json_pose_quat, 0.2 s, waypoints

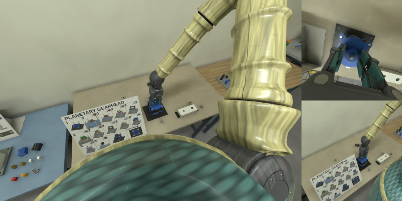R 554 -234 128, 1 0 -100, -1 -100 0, 43. Base. Head -21 53. Camera 120 -28 792, 55 -22 -80, -37 -93 0
{"arm": {"position": [0.554, -0.234, 0.128], "rotation": [0.002, -1.000, 0.004, -0.006], "gripper": 0.043}, "base": [0.000, 0.000, 0.000], "head": [-0.375, 0.933]}

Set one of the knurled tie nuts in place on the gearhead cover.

{"arm": {"position": [0.549, -0.235, 0.147]}}
